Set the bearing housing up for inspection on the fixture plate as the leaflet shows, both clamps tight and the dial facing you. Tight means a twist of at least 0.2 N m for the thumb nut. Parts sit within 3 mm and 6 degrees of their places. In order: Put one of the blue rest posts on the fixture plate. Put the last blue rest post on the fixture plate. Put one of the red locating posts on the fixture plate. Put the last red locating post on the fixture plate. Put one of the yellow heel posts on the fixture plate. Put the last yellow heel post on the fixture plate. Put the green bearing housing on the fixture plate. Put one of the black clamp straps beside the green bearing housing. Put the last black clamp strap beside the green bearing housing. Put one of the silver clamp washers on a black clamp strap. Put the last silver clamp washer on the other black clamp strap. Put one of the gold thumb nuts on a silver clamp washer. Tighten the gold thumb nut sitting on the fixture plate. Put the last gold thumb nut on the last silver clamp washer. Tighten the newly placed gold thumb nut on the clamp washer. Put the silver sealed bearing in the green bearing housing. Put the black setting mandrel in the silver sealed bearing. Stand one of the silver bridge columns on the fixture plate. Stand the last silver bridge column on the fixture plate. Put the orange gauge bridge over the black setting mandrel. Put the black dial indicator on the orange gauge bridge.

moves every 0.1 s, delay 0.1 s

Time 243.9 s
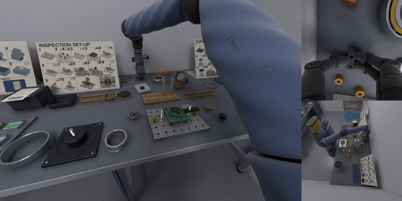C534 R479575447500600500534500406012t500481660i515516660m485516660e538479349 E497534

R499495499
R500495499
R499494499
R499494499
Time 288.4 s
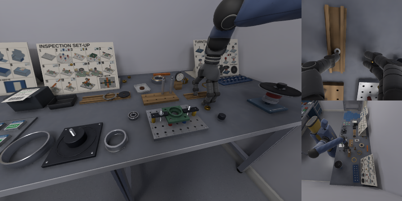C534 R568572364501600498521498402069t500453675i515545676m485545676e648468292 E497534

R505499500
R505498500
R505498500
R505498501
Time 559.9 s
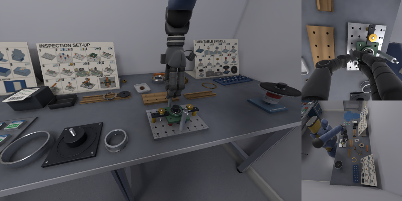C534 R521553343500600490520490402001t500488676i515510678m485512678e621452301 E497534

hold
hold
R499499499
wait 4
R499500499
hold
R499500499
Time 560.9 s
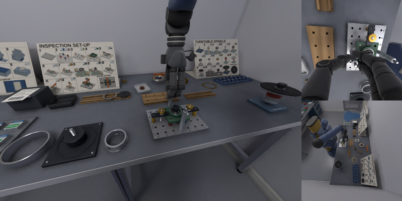C534 R521554343500600490520490402001t500488676i515510677m485512678e621452301 E497534

R499500499
R499501499
R499501499
R499501499
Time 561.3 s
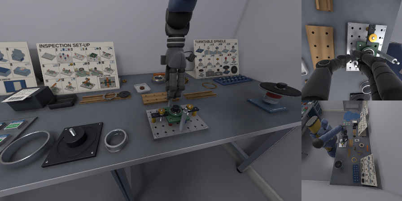C534 R521554343500600490520490402001t500488676i515510677m485512678e621452301 E497534

R499501499
R499501499
R499501500
hold
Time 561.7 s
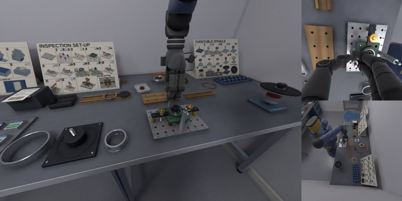C534 R521555343500600490520490402001t500488676i515510677m485512678e621453302 E497534

R499500499
R499500498
R499501499
R499501499
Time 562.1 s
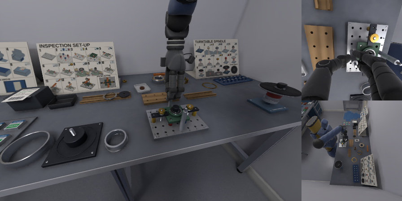C534 R521556343500600490520490402001t500488676i515510677m485512678e621453302 E497534

R499501499
R499500499
R500500499
hold
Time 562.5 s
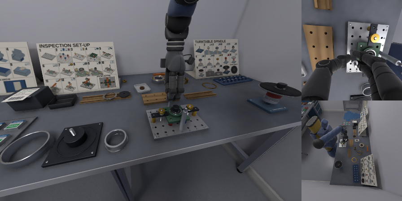C534 R521557343500600490520490402001t500488676i515510677m485512678e621453303 E497534

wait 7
Rt500504498i500498499m500496498
Rt500501500i500499500m500499500
Rt500499500i500501500m500501500
Rt500497500i500503500m500503500
R499500499t500496500i500504500m500504500
Rt500494500i500506500m500506500
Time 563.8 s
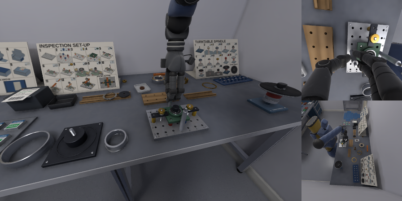C534 R521557343500600490520490402004t500486676i515511677m485514678e621453303 E497534

Rt500493500i500510500m500508499
Ri500507501m500505500
Rm500502500
hold
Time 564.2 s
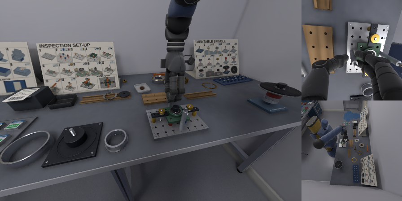C534 R521557343500600490520490402019t500479676i515520678m485521678e621454303 E497534

R499498499t500498500i500502500m500501500
R499497497
R499494497t500497500i500503500m500503500
R499488497e498494493
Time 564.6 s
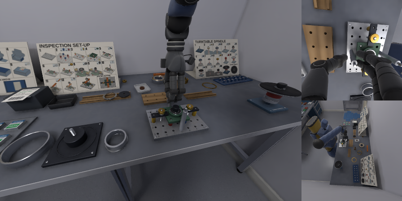C534 R521557342500600490520490402023t500476676i515522678m485522678e621453303 E497534

R499482499t500496500i500504500m500504500
R498475499
R499470501
R499467503500501499500e492487485
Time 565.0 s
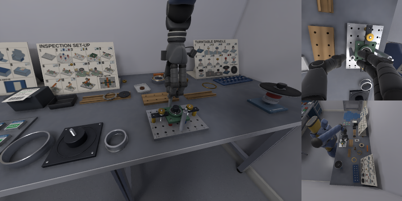C534 R521550342500600490520490402030t500473676i515525678m485526678e621450299 E497534

R499470504500502499500
R499482502
hold
hold
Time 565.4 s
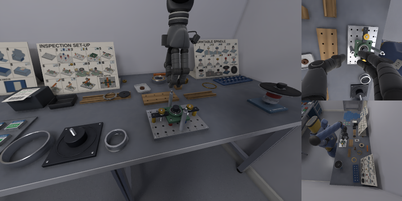C534 R521539344501600490518490402032t500472676i515526678m485526678e618446294 E497534

hold
R499494511500508500500t500499500i500501500m500501500
R500490523500515500500
R500492529500518500500e493501508
